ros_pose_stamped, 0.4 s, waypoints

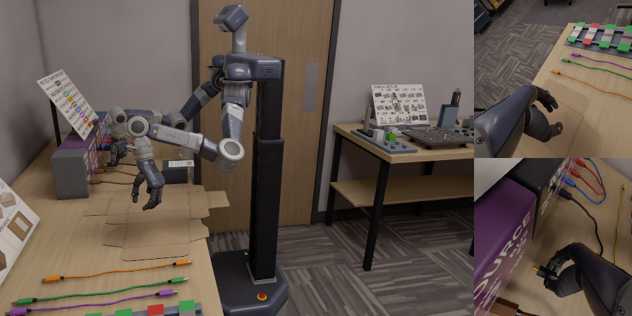R 606 -94 55, 16 41 -90, -5 -90 -42, 15, tips 16 30 125, 24 60 126, 6 61 126, -10 43 56, -22 42 51. L 442 509 143, 39 -2 -92, 77 -54 34, 28, tips 15 -25 124, 24 -68 125, 6 -69 125, -10 -40 66, -21 -39 59. Base. Camera 350 1539 667, -19 -92 -35, -98 20 2
right_pose: {position: {x: 0.6057, y: -0.0936, z: 0.0555}, orientation: {x: -0.973, y: 0.041, z: -0.075, w: 0.215}}
right_gripper: {position: 0.0155}
right_thumb: {thumb_x: 0.0161, thumb_y: 0.0299, thumb_z: 0.1248}
right_index: {index_x: 0.0236, index_y: 0.0601, index_z: 0.1255}
right_middle: {middle_x: 0.0063, middle_y: 0.0608, middle_z: 0.1256}
right_ring: {ring_x: -0.0101, ring_y: 0.0434, ring_z: 0.0556}
right_little: {little_x: -0.0220, little_y: 0.0421, little_z: 0.0508}
left_pose: {position: {x: 0.4418, y: 0.5089, z: 0.1430}, orientation: {x: 0.861, y: 0.467, z: 0.172, w: 0.104}}
left_gripper: {position: 0.0281}
left_thumb: {thumb_x: 0.0151, thumb_y: -0.0253, thumb_z: 0.1243}
left_index: {index_x: 0.0235, index_y: -0.0682, index_z: 0.1252}
left_middle: {middle_x: 0.0061, middle_y: -0.0686, middle_z: 0.1253}
left_ring: {ring_x: -0.0098, ring_y: -0.0401, ring_z: 0.0663}
left_little: {little_x: -0.0213, little_y: -0.0390, little_z: 0.0594}
base: {forward: 0.0000, left: 0.0000, turn_left: 0.000}

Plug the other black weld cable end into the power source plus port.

right_pose: {position: {x: 0.6266, y: -0.0937, z: 0.0551}, orientation: {x: -0.973, y: 0.037, z: -0.073, w: 0.215}}
right_gripper: {position: 0.0005}
right_thumb: {thumb_x: 0.0171, thumb_y: 0.0490, thumb_z: 0.1188}
right_index: {index_x: 0.0226, index_y: 0.0511, index_z: 0.1225}
right_middle: {middle_x: 0.0061, middle_y: 0.0507, middle_z: 0.1217}
right_ring: {ring_x: -0.0101, ring_y: 0.0430, ring_z: 0.0558}
right_little: {little_x: -0.0216, little_y: 0.0420, little_z: 0.0507}
left_pose: {position: {x: 0.4418, y: 0.5090, z: 0.1429}, orientation: {x: 0.861, y: 0.467, z: 0.172, w: 0.104}}
left_thumb: {thumb_x: 0.0151, thumb_y: -0.0250, thumb_z: 0.1243}
left_ring: {ring_x: -0.0099, ring_y: -0.0404, ring_z: 0.0661}
left_little: {little_x: -0.0206, little_y: -0.0386, little_z: 0.0587}
base: {forward: 0.0000, left: 0.0001, turn_left: 0.000}
